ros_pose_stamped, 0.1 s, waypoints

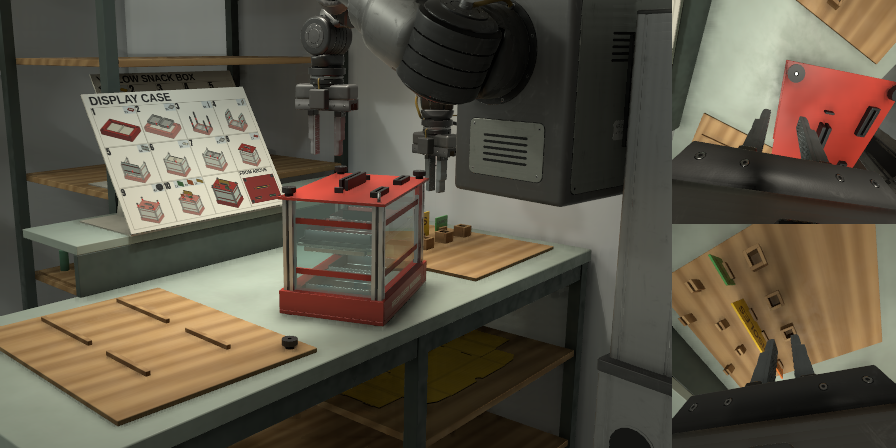R 643 -318 147, 0 0 -100, -100 0 0, 20. L 585 41 267, 1 0 -100, -89 -46 -1, 38. Base. Camera -587 957 454, 76 -61 -22, -63 -78 0
right_pose: {position: {x: 0.6426, y: -0.3178, z: 0.1466}, orientation: {x: 0.707, y: -0.708, z: 0.000, w: 0.000}}
right_gripper: {position: 0.0202}
left_pose: {position: {x: 0.5852, y: 0.0406, z: 0.2675}, orientation: {x: -0.855, y: 0.519, z: -0.003, w: 0.002}}
left_gripper: {position: 0.0375}
base: {forward: 0.0000, left: 0.0000, turn_left: 0.000}

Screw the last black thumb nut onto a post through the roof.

right_pose: {position: {x: 0.6428, y: -0.3177, z: 0.1471}, orientation: {x: 0.707, y: -0.708, z: 0.000, w: 0.000}}
left_pose: {position: {x: 0.5717, y: 0.0674, z: 0.2675}, orientation: {x: -0.876, y: 0.482, z: -0.002, w: 0.001}}
